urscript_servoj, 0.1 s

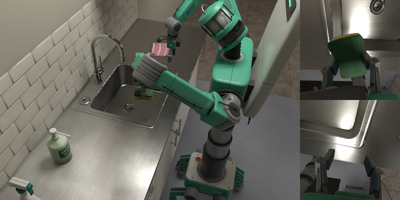R joints 151 31 25 127 -54 -49 52, 388 -271 153, 0 0 -100, -1 -100 0, 70. L joints 128 15 52 107 -57 -59 83, 444 88 141, 0 0 -100, 22 -97 0, 48. Torso joints 370. Base. Camera 65 1112 1124, 23 -69 -69, -95 -31 -1
servoj([2.6415, 0.5325, 0.4297, 2.2192, -0.9370, -0.8556, 0.9144]) # right
rq_move(100) # right
servoj([2.2377, 0.2637, 0.9162, 1.8696, -1.0020, -1.0340, 1.4520]) # left
rq_move(149) # left
set_torso([0.370])
set_base([0.000, 0.000, 0.0000])

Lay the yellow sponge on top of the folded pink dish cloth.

servoj([2.2369, 0.2670, 0.9124, 1.8723, -1.0049, -1.0309, 1.4500]) # left
rq_move(153) # left
set_base([0.000, 0.000, -0.0002])
